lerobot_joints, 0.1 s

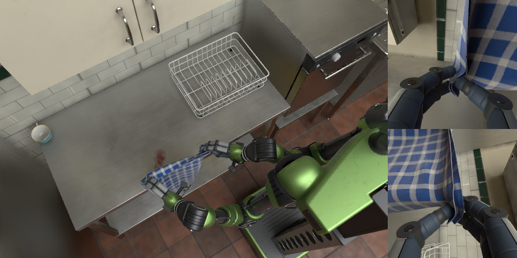R joints -71 29 116 -14 -106 21, 374 349 1192, 71 68 -17, 19 5 98, 0, tips 0 -4 145, 12 7 147, -12 3 147. L joints 75 10 138 42 -107 -26, 374 611 1191, 93 36 3, 3 -1 -100, 0, tips 0 9 145, 12 -4 147, -12 -4 146. Torso joints 608. Camera 12 596 2360, 36 -19 -91, -51 -86 -3
{"right_j1.pos": -70.5, "right_j2.pos": 29.2, "right_j3.pos": 115.9, "right_j4.pos": -14.0, "right_j5.pos": -106.0, "right_j6.pos": 21.1, "right_grip.pos": 0, "right_thumb_x.pos": 0.0, "right_thumb_y.pos": -4.2, "right_thumb_z.pos": 145.2, "right_index_x.pos": 11.5, "right_index_y.pos": 6.9, "right_index_z.pos": 147.3, "right_middle_x.pos": -11.5, "right_middle_y.pos": 2.7, "right_middle_z.pos": 146.7, "left_j1.pos": 75.0, "left_j2.pos": 10.3, "left_j3.pos": 137.6, "left_j4.pos": 41.8, "left_j5.pos": -106.6, "left_j6.pos": -25.5, "left_grip.pos": 0, "left_thumb_x.pos": 0.0, "left_thumb_y.pos": 8.6, "left_thumb_z.pos": 145.4, "left_index_x.pos": 11.5, "left_index_y.pos": -3.9, "left_index_z.pos": 147.1, "left_middle_x.pos": -11.5, "left_middle_y.pos": -4.0, "left_middle_z.pos": 146.2, "t1.pos": 607.8}

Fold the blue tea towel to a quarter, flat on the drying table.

{"right_j1.pos": -70.3, "right_j2.pos": 27.8, "right_j3.pos": 115.0, "right_j4.pos": -12.7, "right_j5.pos": -105.5, "right_j6.pos": 22.2, "right_grip.pos": 0, "right_thumb_x.pos": 0.0, "right_thumb_y.pos": 17.8, "right_thumb_z.pos": 132.9, "right_index_x.pos": 11.5, "right_index_y.pos": -11.6, "right_index_z.pos": 138.6, "right_middle_x.pos": -11.5, "right_middle_y.pos": -14.1, "right_middle_z.pos": 137.7, "left_j1.pos": 74.2, "left_j2.pos": 8.4, "left_j3.pos": 137.3, "left_j4.pos": 38.2, "left_j5.pos": -106.0, "left_j6.pos": -27.8, "left_grip.pos": 0, "left_thumb_x.pos": 0.0, "left_thumb_y.pos": -13.2, "left_thumb_z.pos": 133.6, "left_index_x.pos": 11.5, "left_index_y.pos": 14.4, "left_index_z.pos": 137.6, "left_middle_x.pos": -11.5, "left_middle_y.pos": 11.7, "left_middle_z.pos": 138.5, "t1.pos": 607.9}
